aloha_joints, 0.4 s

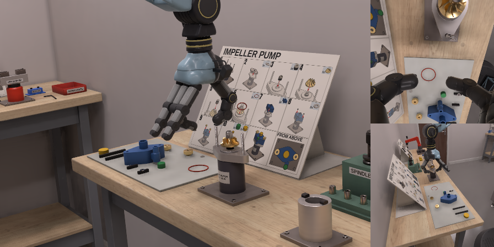R joints 68 71 63 97 107 -62 4, 673 -330 977, 0 0 -100, -96 -27 0, 47, tips 0 -36 158, 30 122 159, 0 34 160, -30 117 163. Torso joints 681. Base. Camera 226 -1652 1334, 28 93 -24, 95 -31 -8
[1.195, 1.244, 1.091, 1.701, 1.870, -1.076, 0.077, 0.31, 0.000, -0.036, 0.158, 0.030, 0.122, 0.159, 0.000, 0.034, 0.160, -0.030, 0.117, 0.163, 0.681, 0.000, 0.000, 0.000]

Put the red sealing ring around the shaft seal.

[1.148, 1.284, 1.042, 1.751, 1.798, -1.015, 0.186, 0.31, 0.000, -0.037, 0.159, 0.030, 0.125, 0.156, 0.000, 0.034, 0.160, -0.030, 0.123, 0.159, 0.678, 0.000, 0.000, 0.000]
